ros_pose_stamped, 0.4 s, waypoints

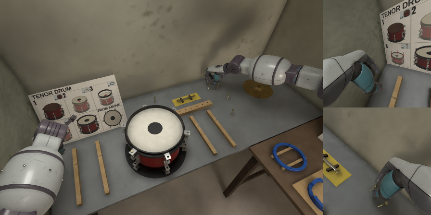R 762 -698 58, 7 -2 -100, 98 -17 7, 8, tips 21 38 153, 23 79 155, 9 54 93. L 940 272 143, 0 0 -100, -89 -45 0, 32, tips 22 -32 153, 30 -84 155, 6 -84 154. Base. Camera 323 218 877, 47 -47 -75, -71 -70 0
right_pose: {position: {x: 0.7625, y: -0.6976, z: 0.0577}, orientation: {x: 0.766, y: 0.642, z: 0.023, w: 0.029}}
right_gripper: {position: 0.0079}
right_thumb: {thumb_x: 0.0212, thumb_y: 0.0379, thumb_z: 0.1531}
right_index: {index_x: 0.0234, index_y: 0.0785, index_z: 0.1547}
right_middle: {middle_x: 0.0087, middle_y: 0.0540, middle_z: 0.0931}
left_pose: {position: {x: 0.9395, y: 0.2723, z: 0.1431}, orientation: {x: -0.852, y: 0.524, z: 0.000, w: 0.000}}
left_gripper: {position: 0.0317}
left_thumb: {thumb_x: 0.0215, thumb_y: -0.0322, thumb_z: 0.1528}
left_index: {index_x: 0.0302, index_y: -0.0843, index_z: 0.1549}
left_middle: {middle_x: 0.0059, middle_y: -0.0842, middle_z: 0.1543}
base: {forward: 0.0000, left: 0.0000, turn_left: 0.000}

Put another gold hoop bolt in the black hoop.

right_gripper: {position: 0.0000}
right_thumb: {thumb_x: 0.0213, thumb_y: 0.0442, thumb_z: 0.1531}
right_index: {index_x: 0.0241, index_y: 0.0723, index_z: 0.1548}
right_middle: {middle_x: 0.0086, middle_y: 0.0539, middle_z: 0.0931}
left_pose: {position: {x: 0.9393, y: 0.2721, z: 0.1430}, orientation: {x: -0.852, y: 0.524, z: 0.000, w: 0.000}}
left_gripper: {position: 0.0314}
left_thumb: {thumb_x: 0.0217, thumb_y: -0.0320, thumb_z: 0.1528}
left_index: {index_x: 0.0299, index_y: -0.0849, index_z: 0.1550}
left_middle: {middle_x: 0.0058, middle_y: -0.0840, middle_z: 0.1542}
base: {forward: 0.0000, left: -0.0001, turn_left: 0.000}
